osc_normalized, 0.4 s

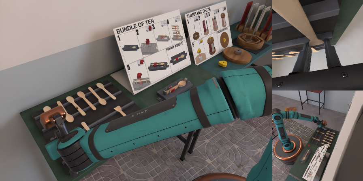R 529 544 23, 77 17 -62, -21 98 0, 26. Camera 42 538 618, 64 -39 -65, -49 -87 4

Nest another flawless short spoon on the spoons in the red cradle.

[-0.002, -0.019, 0.163, 0.000, 0.000, 0.000, 0.56]
